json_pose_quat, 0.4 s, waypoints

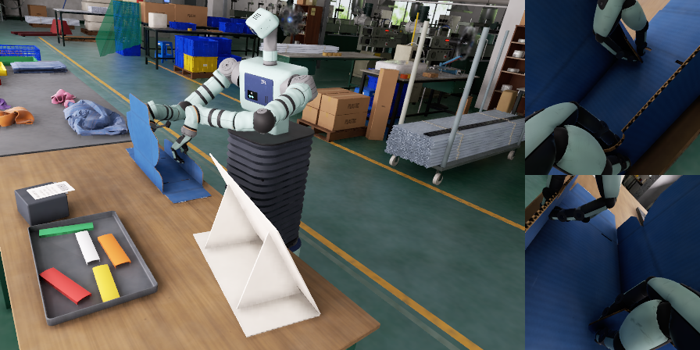R 600 -128 825, 2 -1 -100, 65 76 1, 0, tips 13 32 104, 20 41 104, 2 43 104. L 523 2 842, -25 6 -97, -94 20 26, 0, tips 13 -30 104, 17 -39 103, 4 -40 104. Base. Camera 1388 1231 1462, -68 -61 -40, -70 71 10
{"right": {"position": [0.600, -0.128, 0.825], "rotation": [0.010, 0.346, 0.938, -0.001], "gripper": 0.000, "thumb": [0.013, 0.032, 0.104], "index": [0.020, 0.041, 0.104], "middle": [0.002, 0.043, 0.104]}, "left": {"position": [0.523, 0.002, 0.842], "rotation": [0.081, 0.624, -0.770, -0.104], "gripper": 0.000, "thumb": [0.013, -0.030, 0.104], "index": [0.017, -0.039, 0.103], "middle": [0.004, -0.040, 0.104]}, "base": [0.000, 0.000, 0.000]}

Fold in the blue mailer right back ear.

{"right": {"position": [0.614, -0.143, 0.823], "rotation": [0.010, 0.240, 0.971, 0.000], "thumb": [0.014, 0.054, 0.094], "index": [0.016, 0.030, 0.098], "middle": [0.004, 0.036, 0.101]}, "left": {"position": [0.510, -0.032, 0.842], "rotation": [0.094, 0.703, -0.699, -0.095], "thumb": [0.018, -0.065, 0.082], "index": [0.015, -0.020, 0.090], "middle": [0.005, -0.030, 0.098]}}
